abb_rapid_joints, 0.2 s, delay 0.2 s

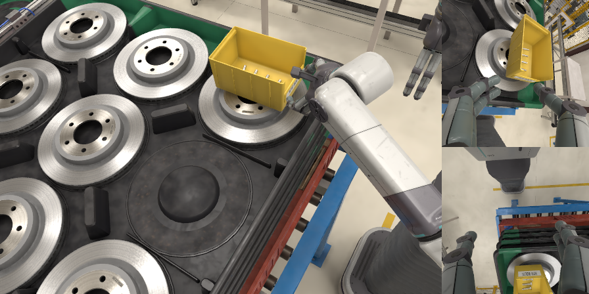R joints 148 6 -86 69 145 -115 -12, 338 40 1674, 0 0 -100, 0 100 0, 126, tips 0 -75 146, 12 74 147, -12 74 147. L joints -17 141 40 78 -39 65 -53, 561 209 1667, 61 -32 -72, 8 -88 46, 55, tips 0 40 146, 12 -33 147, -12 -33 147. Torso joints 466. Camera 341 739 2317, 38 -39 -84, -83 -54 -12
T_ROB_R: MoveAbsJ [148.2,6.3,-85.6,69.1,145.0,-115.2,-11.5], vmax, fine, tool0;
T_ROB_R: g_MoveTo 126.1;
T_ROB_R: Set_thumb [0.0,-74.9,145.6];
T_ROB_R: Set_index [11.5,73.6,146.7];
T_ROB_R: Set_middle [-11.5,73.6,146.7];
T_ROB_L: MoveAbsJ [-16.8,141.3,40.2,78.2,-38.8,64.8,-53.4], vmax, fine, tool0;
T_ROB_L: g_MoveTo 55.1;
T_ROB_L: Set_thumb [0.0,39.5,146.0];
T_ROB_L: Set_index [11.5,-32.6,147.0];
T_ROB_L: Set_middle [-11.5,-32.6,147.0];
Set_torso [466.3];

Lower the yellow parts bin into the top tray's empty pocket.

T_ROB_R: MoveAbsJ [148.2,6.3,-85.6,69.1,145.0,-115.2,-11.4], vmax, fine, tool0;
T_ROB_L: MoveAbsJ [-23.6,141.2,43.0,81.0,-45.7,45.4,-45.3], vmax, fine, tool0;
T_ROB_L: g_MoveTo 42.9;
T_ROB_L: Set_thumb [0.0,29.5,144.9];
T_ROB_L: Set_index [11.5,-27.9,145.8];
T_ROB_L: Set_middle [-11.5,-27.9,145.8];
